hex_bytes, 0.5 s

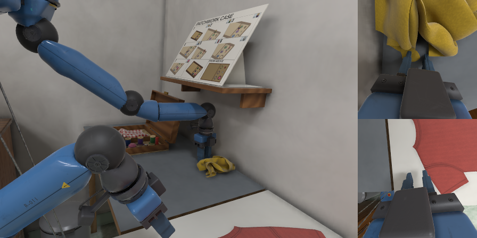R -14 324 384, 44 85 29, 55 0 -83, 28. L 139 407 915, 3 100 2, -79 4 -62, 32. Base. Camera 420, 2 24 97, 100 -6 0

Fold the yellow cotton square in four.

800800800800800800B4A7FB7637FF8077F3804FFF800800800
